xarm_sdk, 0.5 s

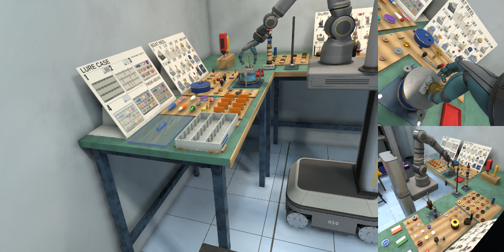R 459 44 913, -1 3 -100, 100 -2 -1, 47, tips 12 9 105, 20 69 105, 5 69 105. Base. Camera 167 1428 1223, 40 -82 -42, -91 -39 -11
arm.set_servo_cartesian([458.5, 43.6, 913.0, -179.2, -1.9, 89.1])
arm.set_gripper_position(498)
arm.move_thumb(12.4, 9.0, 104.7)
arm.move_index(20.3, 68.7, 105.4)
arm.move_middle(5.4, 68.8, 105.2)
base.move(0.0, 0.0, 0.0)

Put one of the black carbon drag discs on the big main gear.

arm.set_servo_cartesian([462.1, 160.1, 897.7, -179.4, -7.5, 78.7])
arm.move_thumb(12.6, 8.7, 104.6)
arm.move_index(20.3, 68.6, 105.4)
arm.move_middle(5.4, 68.3, 105.2)
base.move(0.1, -0.2, 0.0)
